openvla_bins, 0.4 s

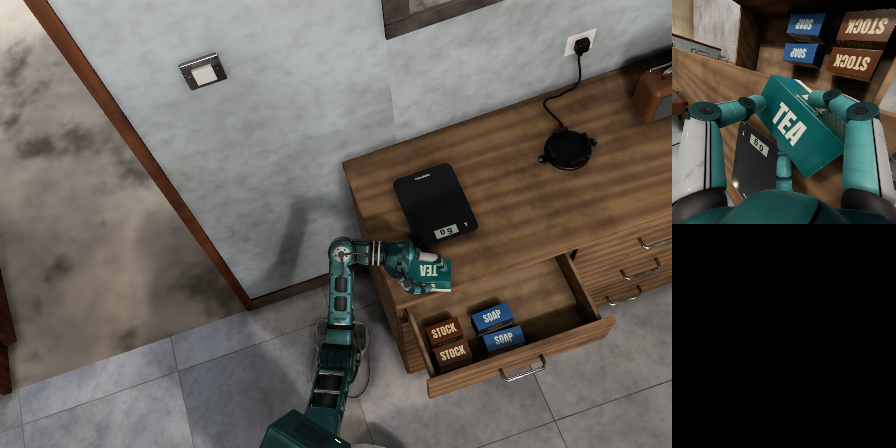R 240 116 1838, 79 31 53, -61 30 73, 59, tips 0 -33 150, 35 20 152, -35 20 152. Camera 2588, -13 -43 -89

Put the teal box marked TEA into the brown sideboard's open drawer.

128 126 123 128 128 128 87 128 114 134 146 138 137 110 139 138
